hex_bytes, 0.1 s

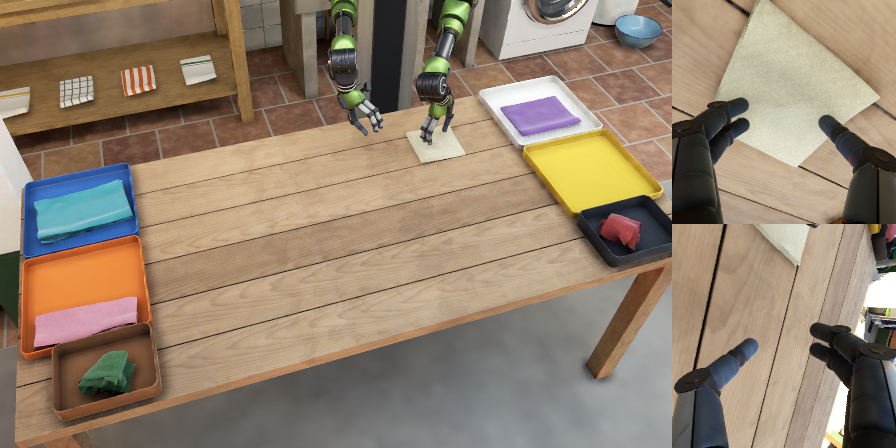R 105 1284 1569, 54 71 -45, 51 -70 -50, 52, tips 0 -35 145, 12 34 147, -12 34 147. L 329 1351 1622, -3 100 -3, 72 4 69, 72, tips 0 45 145, 12 -44 147, -12 -44 147. Base. Camera 1393, 0 74 67, 100 0 0

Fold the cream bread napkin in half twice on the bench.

8008008007F68007FE9628008008008008008008008008008008008008008008006E7800800800800800800800800800800800800
